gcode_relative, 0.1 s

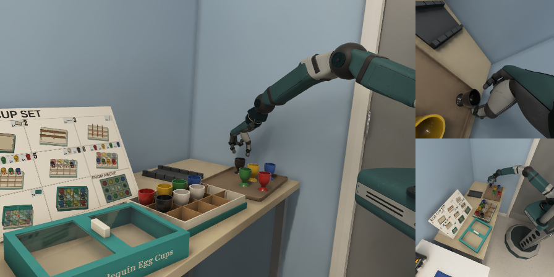R 748 315 94, 16 -18 -97, 74 67 0, 32, tips 15 14 124, 15 79 125, 6 44 74. Base. Camera -521 615 354, 98 -13 -16, -12 -99 6

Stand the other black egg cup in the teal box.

G91 G1 X1.1 Y0.7 Z-6.6 A0.0 B0.0 C0.0 S35.0
